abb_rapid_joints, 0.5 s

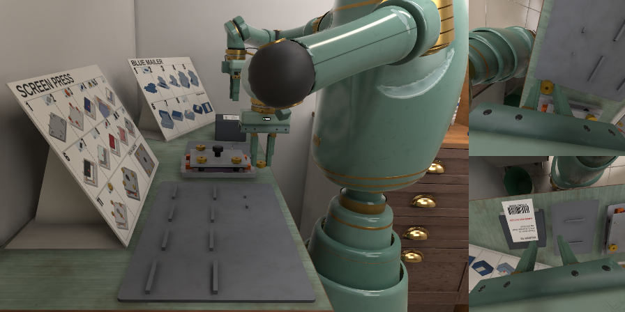R joints 74 72 -65 133 126 -118 92, 361 -299 162, 0 0 -100, -13 99 0, 40. L joints 81 33 -96 133 103 -108 49, 312 100 70, 0 0 -100, 100 8 0, 25. Torso joints 303. Base. Camera 429 876 334, -6 -95 -31, -100 5 5
T_ROB_R: MoveAbsJ [74.4,72.0,-65.5,133.2,125.7,-118.5,91.7], vmax, fine, tool0;
T_ROB_R: g_MoveTo 40.1;
T_ROB_L: MoveAbsJ [81.0,33.2,-95.7,132.6,103.1,-107.7,49.3], vmax, fine, tool0;
T_ROB_L: g_MoveTo 24.5;
Set_torso [302.6];
Set_base [0.0,0.0,0.0];

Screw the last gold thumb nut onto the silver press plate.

T_ROB_R: MoveAbsJ [74.6,72.0,-65.4,133.3,126.0,-118.6,91.8], vmax, fine, tool0;
T_ROB_L: MoveAbsJ [85.7,26.3,-95.9,127.9,107.6,-106.9,72.5], vmax, fine, tool0;
T_ROB_L: g_MoveTo 21.7;
Set_torso [301.3];
Set_base [0.1,0.0,0.0];
